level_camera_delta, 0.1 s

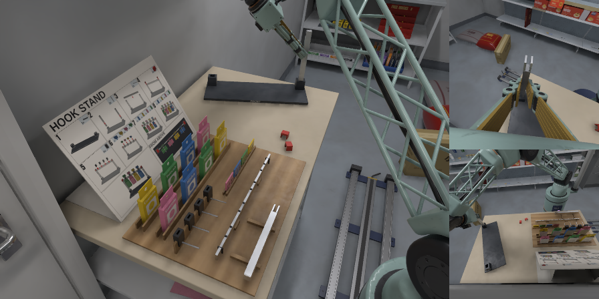R 305 503 1200, 71 71 -5, -7 1 -100, 15. Base. Camera 1529, 1 64 76, 100 -1 0

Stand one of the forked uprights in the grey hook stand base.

R500506500500500500494 B500500500
